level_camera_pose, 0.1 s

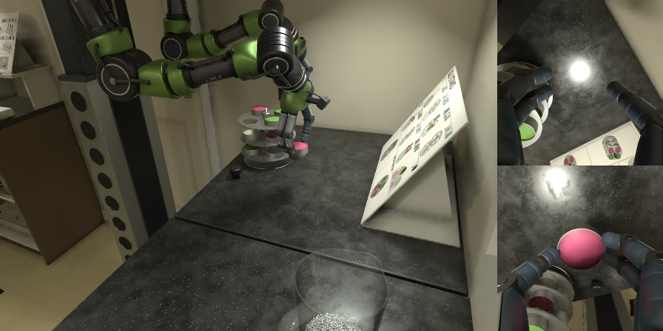R 92 344 731, 1 100 0, -65 0 -76, 45, tips 0 -31 145, 12 31 146, -12 31 146. L 130 308 1113, 0 100 0, 94 0 33, 60, tips 0 39 145, 12 -38 146, -12 -38 147. Base. Camera 1353, -4 48 88, 100 7 0
R523586433501600500435500424045t500500500i500500500m500500500 L532577528500600500594500533060t500500500i500500500m500500500 B500500500

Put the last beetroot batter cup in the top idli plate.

R513581440500600500446500416030t500513497i500489498m500489498 L532577528500600500594500533061t500499500m500499500
